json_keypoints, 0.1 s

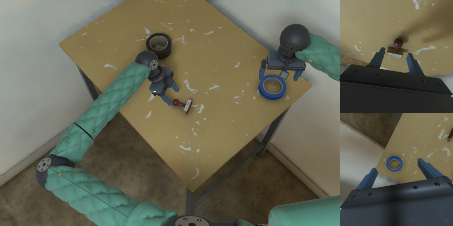R 703 -40 253, 0 0 -100, 0 100 0, 110. L 708 339 69, -15 -45 -88, 95 -31 0, 60. Camera -6 259 1320, 45 6 -89, 7 -100 -3
{"right": {"points": [702.8, -39.9, 372.7, 702.5, -105.2, 252.9, 702.6, 24.8, 252.6]}, "left": {"points": [725.8, 392.9, 174.5, 745.6, 326.7, 68.7, 670.0, 351.5, 68.9]}}

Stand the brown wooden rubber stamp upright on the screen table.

{"right": {"points": [703.2, -40.0, 372.2, 703.1, -105.2, 252.3, 703.1, 24.8, 252.1]}, "left": {"points": [725.7, 381.2, 148.6, 743.1, 314.2, 42.8, 668.4, 341.6, 43.1]}}
